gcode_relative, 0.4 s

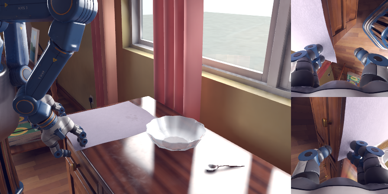R 69 -432 6, 35 -39 -85, 61 -59 52, 36, tips 0 -28 116, 15 31 117, -15 29 117. L 233 -250 4, 30 -26 -92, -64 66 -40, 67, tips 0 44 116, 15 -44 117, -15 -47 117. Camera -658 -856 483, 91 22 -35, 23 -97 0

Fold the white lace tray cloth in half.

T1 G91 G1 X2.5 Y-2.2 Z3.1 A-0.3 B0.0 C0.0 S22.1
T1 M100 (thumb) 0.0 5.4 0.1
T1 M100 (index) 0.0 -5.0 0.0
T1 M100 (middle) 0.0 -5.1 0.1
T2 G91 G1 X4.1 Y-2.5 Z-0.5 A-2.8 B-3.0 C-0.2 S57.0
T2 M100 (thumb) 0.0 -5.3 0.1
T2 M100 (index) 0.1 3.0 0.1
